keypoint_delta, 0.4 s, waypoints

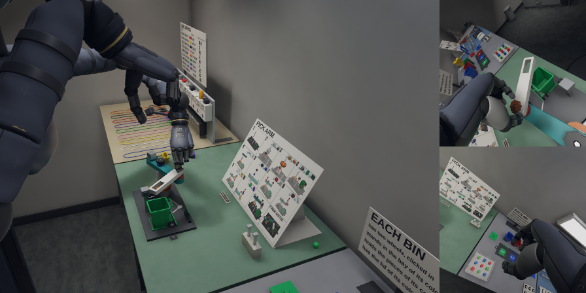R -111 231 561, 0 100 0, 93 0 37, 23, tips 14 21 124, 15 74 125, 6 43 74, -10 40 66, -21 39 59. L -139 598 994, 0 100 0, -13 0 99, 19, tips 15 -23 124, 15 -71 125, 6 -43 74, -10 -40 66, -22 -39 60. Base. Camera 788, 1 47 88, 100 -1 0

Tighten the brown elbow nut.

R500500500496500499504500502t500500500i500500500m500500499r500500500l500500500 L502500501500500495499500504t500500500i500501500m500500499r500500500l500500499 B500500500
